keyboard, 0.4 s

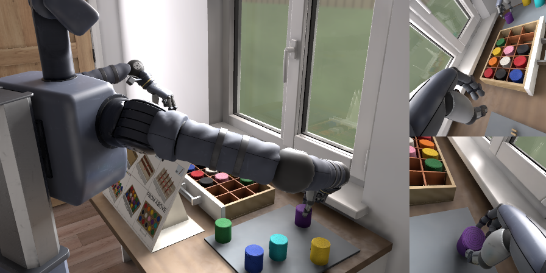R 312 683 1050, -25 97 7, 22 -2 98, 29, tips 15 16 124, 15 76 125, 6 43 67, -10 40 59, -21 40 54. L -171 510 1478, 9 100 -2, -97 9 22, 16, tips 15 -31 125, 24 -62 125, 7 -63 125, -10 -40 66, -21 -39 60. Camera 753, -1 38 93, 100 2 0

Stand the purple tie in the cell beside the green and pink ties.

R> d1 r29 x15 middle 0 0 -2 little 0 1 -1 L> x1
